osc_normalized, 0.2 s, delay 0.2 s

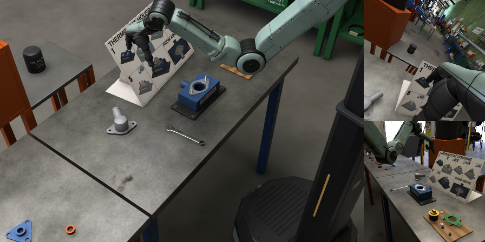R 571 430 268, 0 0 -100, 100 0 0, 80, tips 20 -13 147, 20 121 150, 8 52 91, -13 48 81. Camera -530 1148 1276, 53 -44 -72, -65 -76 -1

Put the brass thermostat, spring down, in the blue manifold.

[-0.041, -0.174, -0.043, 0.000, 0.000, 0.000, -0.08, 0.001, 0.044, -0.001, 0.001, -0.049, 0.002, 0.000, 0.000, 0.000, 0.000, 0.000, 0.000]
